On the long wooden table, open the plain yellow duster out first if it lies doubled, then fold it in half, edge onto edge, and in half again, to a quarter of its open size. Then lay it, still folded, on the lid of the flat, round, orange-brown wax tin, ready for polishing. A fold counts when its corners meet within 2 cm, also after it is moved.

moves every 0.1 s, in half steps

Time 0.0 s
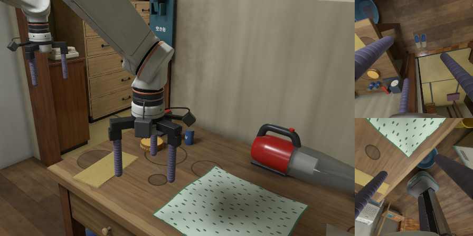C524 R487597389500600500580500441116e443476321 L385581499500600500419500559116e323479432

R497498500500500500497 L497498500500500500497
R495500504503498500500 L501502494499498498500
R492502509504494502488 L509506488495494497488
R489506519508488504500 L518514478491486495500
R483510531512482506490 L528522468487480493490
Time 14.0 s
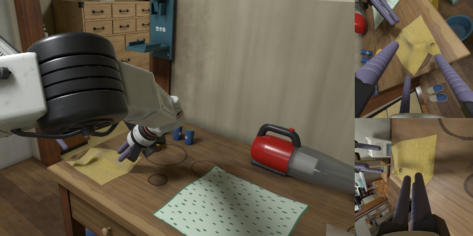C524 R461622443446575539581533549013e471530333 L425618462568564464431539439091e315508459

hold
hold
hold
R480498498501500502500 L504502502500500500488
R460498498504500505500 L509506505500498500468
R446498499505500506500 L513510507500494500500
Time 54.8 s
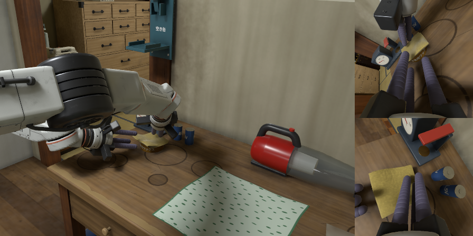C524 R486622489490574566531439573014e459541360 L466622470573535559541547421035e326582454

R503444490 L461464470502500499510
R517438469 L461452470
R533442448 L463440473500500500509
R542444437e527478443 L465436472
R542446437e524482446 L468438472500500500506
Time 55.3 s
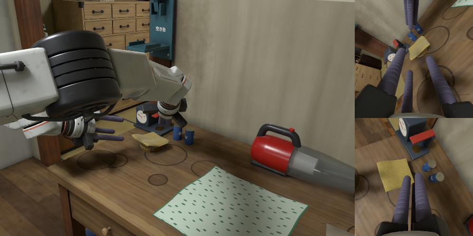C524 R494607478490574566532439573014e465531349 L456607462574534558541547421059e318577460

R537450443e519486452 L470444475
R528458455 L474454483
R515476473 L485472491500498500500
L493490498
hold
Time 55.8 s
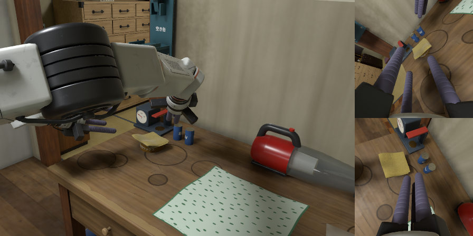C524 R499600470490574566531439573014e468527339 L452599459573534559541547422060e316571463

hold
R498488481500500500517 L491490495500500500509
R500478462500500500540 L483480488500500500528
R501468440502500499540 L474470483
R502464428500500500540 L466462479500500500530e483492508
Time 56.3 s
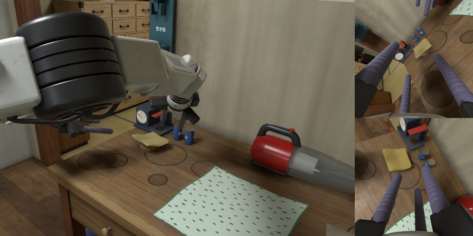C524 R500596460490574567531439573054e470524331 L448595457573534559541547422093e315569464

R504460421500500500540 L463460478e482488509
R504460424499500498540 L464462480500500500512
R502468438497500500540 L472470484
R501478456498498501536 L479478489
R500490477 L489488496
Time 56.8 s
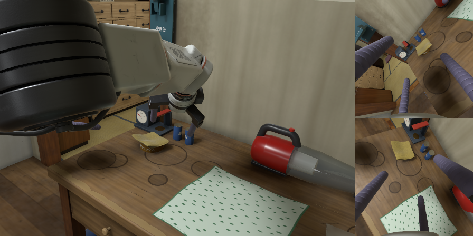C524 R502588444490574566531439573116e471518313 L441587452573535559541547422116e311565466

hold
L497498500
hold
R496496498
hold
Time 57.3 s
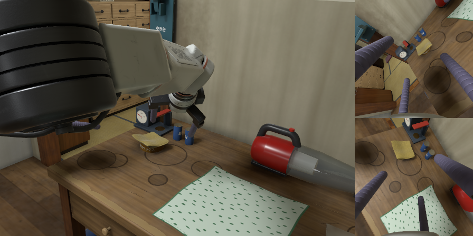C524 R502588444490574566531439573116e472519312 L441587452573535559541547422116e311564466

hold
hold
hold
hold
hold
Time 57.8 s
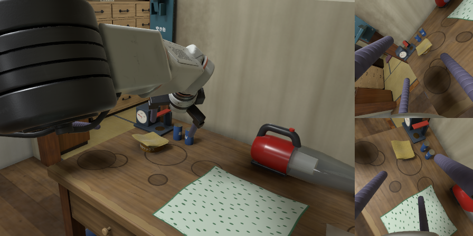C524 R502588444490574566531439573116e472519312 L441587452573535559541547422116e311564466

hold
hold
hold
hold
hold
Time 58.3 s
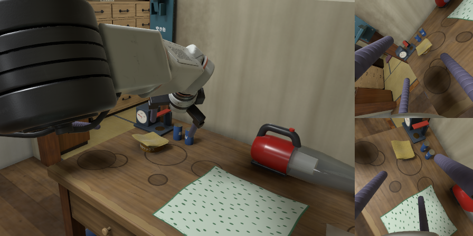C524 R502588444490574566531439573116e472519312 L441587452573535559541547422116e311564466

done
